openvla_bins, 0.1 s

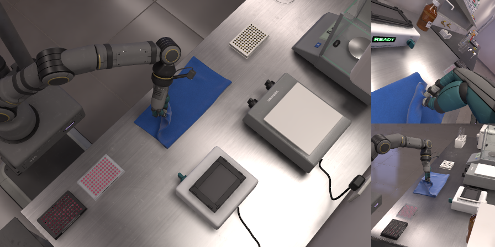R -70 -34 1449, 9 44 90, -45 82 -35, 0, tips 14 32 105, 19 44 106, 4 39 104. Camera 2295, 1 -39 -92

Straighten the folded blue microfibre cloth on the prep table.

125 128 129 128 128 131 1 128 128 128 128 128 128 128 128 128
